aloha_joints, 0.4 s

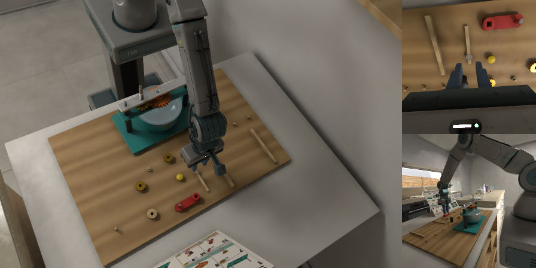R joints 5 48 -1 89 1 43 -9, 631 -62 83, 0 0 -100, 3 -100 0, 25. Torso joints 579. Base. Camera 927 -333 954, -38 33 -87, 50 86 11
[0.094, 0.839, -0.022, 1.549, 0.022, 0.758, -0.150, 0.23, 0.579, 0.000, 0.000, 0.000]

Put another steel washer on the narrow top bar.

[0.095, 0.925, -0.019, 1.546, 0.022, 0.668, -0.151, 0.23, 0.579, 0.000, 0.000, 0.000]
